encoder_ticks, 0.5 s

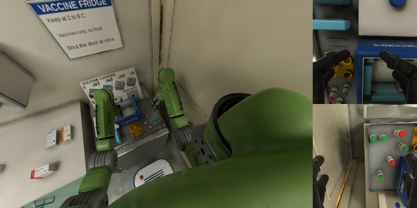R joints 8 -28 84 62 107 162 9, 445 -249 1055, 0 0 -100, 0 100 0, 126, tips 18 -74 147, 18 74 147, -18 74 147, -18 -74 147. L joints -17 6 37 72 118 150 -45, 518 63 987, 1 -1 -100, 100 0 1, 47, tips 18 31 147, 18 -32 147, -18 -61 147, -18 58 147. Torso joints 825. Base. Camera 97 -31 1660, 50 -25 -83, -44 -90 0
2142,1726,3004,2752,3271,3894,2153,126,18,-74,147,18,74,147,-18,74,147,-18,-74,147,1854,2120,2465,2863,3393,3758,1538,47,18,31,147,18,-32,147,-18,-61,147,-18,58,147,825,0,0,2048

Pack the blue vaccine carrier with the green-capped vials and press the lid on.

2141,1728,3002,2752,3271,3893,2154,126,18,-74,147,18,74,147,-18,74,147,-18,-74,147,2008,1882,2569,2994,3375,3775,1367,46,18,30,147,18,-32,147,-18,-61,147,-18,58,147,825,0,0,2048
